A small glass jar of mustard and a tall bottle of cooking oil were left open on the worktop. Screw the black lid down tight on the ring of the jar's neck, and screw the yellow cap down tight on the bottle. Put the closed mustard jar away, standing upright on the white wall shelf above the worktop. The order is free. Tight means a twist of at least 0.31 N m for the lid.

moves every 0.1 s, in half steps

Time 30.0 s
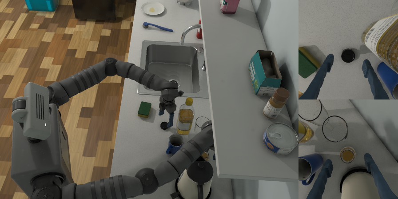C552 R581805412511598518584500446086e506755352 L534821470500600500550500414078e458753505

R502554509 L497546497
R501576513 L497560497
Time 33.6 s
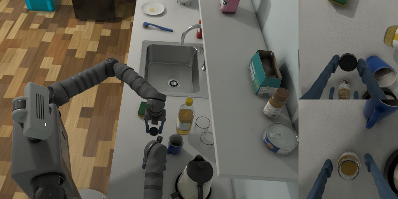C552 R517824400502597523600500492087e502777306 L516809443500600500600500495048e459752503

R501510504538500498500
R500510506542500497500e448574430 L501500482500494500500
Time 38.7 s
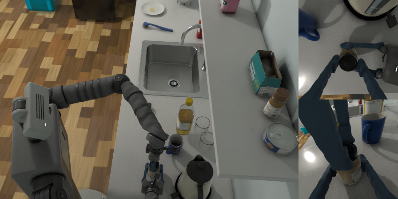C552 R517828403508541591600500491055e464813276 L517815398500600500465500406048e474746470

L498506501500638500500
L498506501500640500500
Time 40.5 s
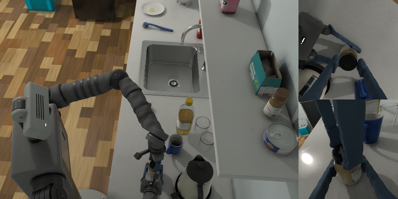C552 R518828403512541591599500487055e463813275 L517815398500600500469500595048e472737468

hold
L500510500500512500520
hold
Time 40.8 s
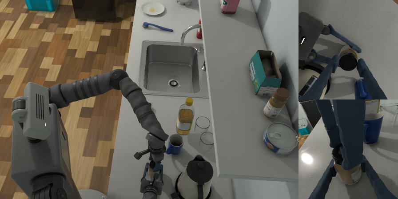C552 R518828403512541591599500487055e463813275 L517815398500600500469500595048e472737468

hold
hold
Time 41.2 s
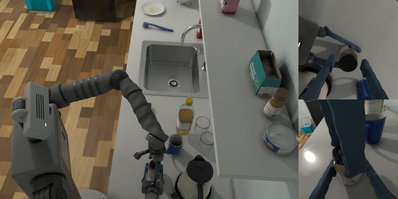C552 R517828403508541591600500491055e464813276 L517816398500600500474500596068e472737468

L499482502
L499454502500500500500
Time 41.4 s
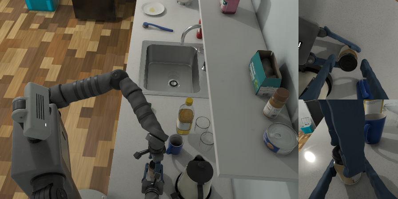C552 R517828403508541591600500491055e464813276 L517815398500600500474500597068e472737468

L494428515497488495532
L482416537494470490500
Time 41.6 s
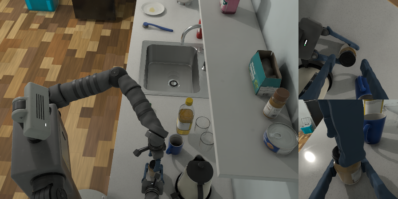C552 R517828403508541591600500491055e464813276 L516808399501600499471501596068e471734469

R500484500 L467420568489450487500
R500454500 L459428592482432483500
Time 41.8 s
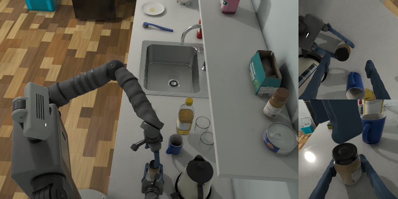C552 R517827403508541591600500491055e464813276 L513801405506600497457506590100e468730476

R503418497500502500500 L453436605476422481500
R506392491500506500500 L449438613472416480500
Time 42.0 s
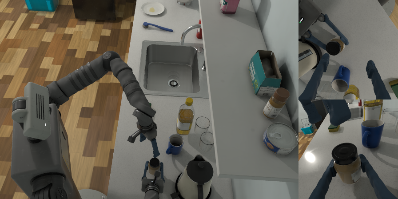C552 R518820402509541591600500491055e466811275 L509796414514599491438515577100e462728489

R511376482500512500500 L447438612469416483500
R515366475500516500500 L447438612467416485500
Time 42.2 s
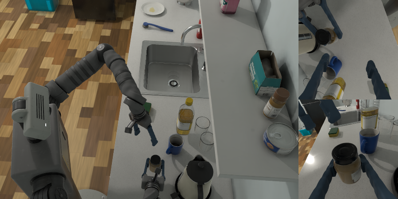C552 R518810401512541590599500487055e468807274 L505791424522597487422526558100e453728503

R520360472500520500500 L446440614464418488500
R520358470500522500500 L446440614459418489500
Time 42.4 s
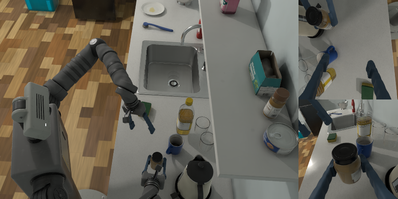C552 R520798398517541589598500481055e470802272 L500786433530594483412534534100e443730515

R521358468500522500500 L446440614456420492500
R521358468500522500500e532444496 L447440612452422493500
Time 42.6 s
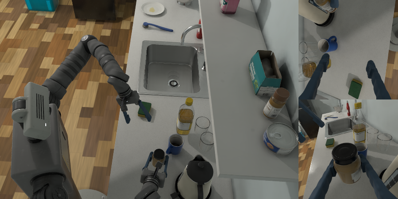C552 R521789396522541588597500476055e473796271 L497782441536591479409539515100e431733525

R521358468502522501500 L449438613450424495500
R523358469502524499500 L449438613447426496500
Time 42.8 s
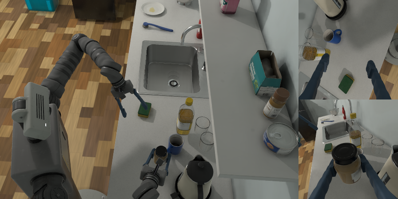C552 R524774393529541587595500468055e476792271 L492775453545586474411541481100e417738533

R521358468501524498500 L448438615445428498500
R521358468501524498500 L446438614440430500500
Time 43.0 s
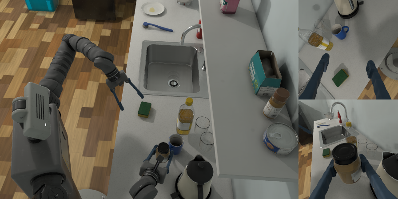C552 R525762390535541584592500462055e479786271 L487770462551581471418536457100e403743538

R521358468500522500500 L446438614437432502500
R521358468500522500500 L447438612435436503500
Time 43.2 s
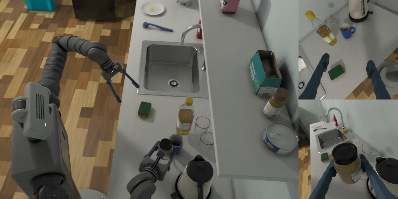C552 R527753388539541583590500457055e482779272 L484766470556576468425529440100e388748541

R521358466500522500500 L451442605439442502500
R521358468500524500500 L459450590446452502500
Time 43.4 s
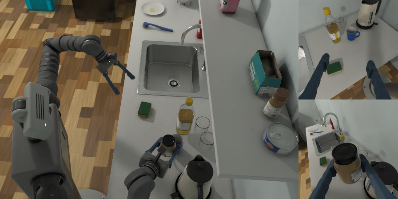C552 R529741385544541580587500451055e486772274 L479761479562570464438516423100e375752541

R521358468500524500500 L470464566460466502500
R521358468500524500500 L484480537477482502500
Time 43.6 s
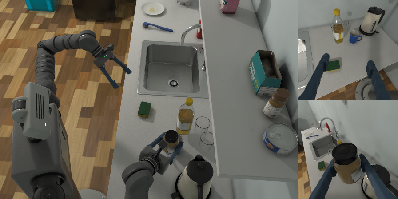C552 R531726382551541576583500444055e489764276 L476756486566565462449502414100e367755540

R521356466501524498500
R520356466501524498500
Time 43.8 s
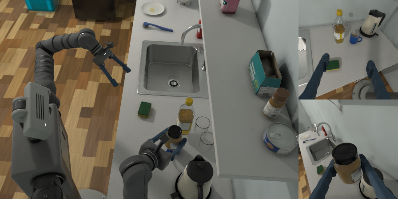C552 R533714379556541572579500439055e491755279 L475756487566564462450500413100e365756539

R522358464501524498500
R523360461501522498500
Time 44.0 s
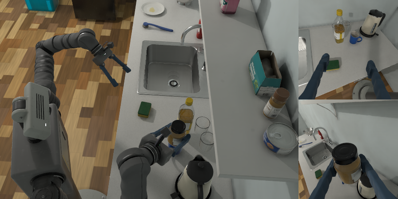C552 R534703376560541568575500434055e491745282 L475756487566564462450500413100e365755539

R527362455501522498500
R531364448501520498500
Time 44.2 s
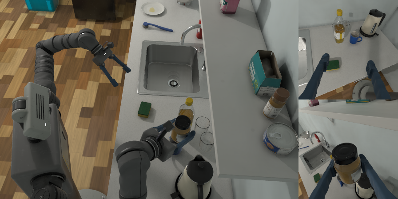C552 R536694374563541565572500430055e491736284 L475756487566564462450500413100e365755539

R533368440501520498500
R537374433501518498500
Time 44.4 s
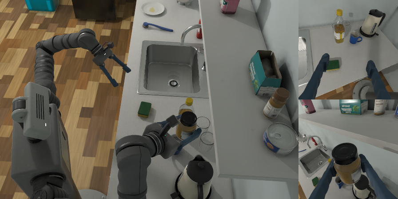C552 R540680368568541561567500426055e489727286 L475756487566564462450500413100e365755539

R543380427501516498500
R546384421501514498500
